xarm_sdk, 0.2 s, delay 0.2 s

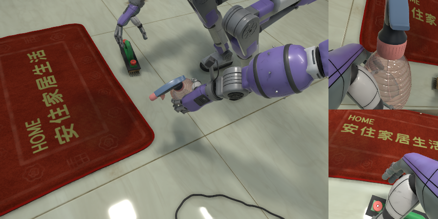R 410 -217 182, -16 37 -91, 95 -21 -25, 85, tips 16 -4 124, 21 96 126, 4 97 125, -12 97 122. L 379 126 192, -27 -79 -54, -79 -14 60, 81, tips 15 -1 124, 21 -96 125, 5 -97 125, -12 -91 122. Base. Camera 760 539 775, -37 -50 -78, -86 50 9
right.set_servo_cartesian([410.4, -217.3, 181.9, -164.7, -18.6, 72.5])
right.set_gripper_position(757)
right.move_thumb(15.6, -3.6, 124.5)
right.move_index(21.1, 96.4, 125.7)
right.move_middle(3.8, 97.4, 125.4)
right.move_ring(-12.5, 97.2, 121.7)
left.set_servo_cartesian([379.3, 125.8, 192.3, 132.1, -35.8, -47.0])
left.set_gripper_position(715)
left.move_thumb(14.6, -0.9, 124.2)
left.move_index(20.9, -96.2, 125.2)
left.move_middle(4.6, -97.1, 125.2)
left.move_ring(-12.4, -91.0, 121.6)
base.move(0.0, 0.0, 0.0)

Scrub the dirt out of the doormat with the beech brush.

right.set_servo_cartesian([406.1, -252.5, 170.8, -172.3, -10.0, 76.4])
right.set_gripper_position(756)
right.move_thumb(15.3, -4.0, 124.6)
right.move_index(21.2, 97.2, 125.7)
right.move_middle(3.7, 97.3, 125.3)
right.move_ring(-12.4, 97.8, 121.7)
left.set_servo_cartesian([398.1, 170.1, 217.4, 135.1, -39.9, -44.7])
left.set_gripper_position(582)
left.move_thumb(16.7, -44.9, 117.2)
left.move_index(19.9, -67.1, 125.1)
left.move_middle(4.3, -81.9, 124.4)
left.move_ring(-11.7, -86.8, 121.6)
